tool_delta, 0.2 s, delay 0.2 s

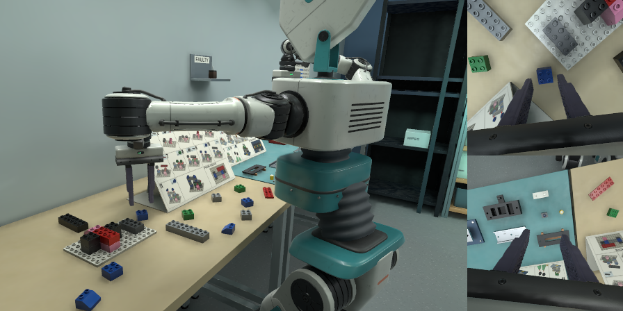R 220 145 1336, 0 100 0, -76 0 -65, 57. L -264 377 873, 0 100 0, -91 0 -42, 45. Base. Camera 438, 1 25 97, 100 -4 0

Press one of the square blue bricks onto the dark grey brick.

R500500500500500500500 L500500524501501501500 B500500500
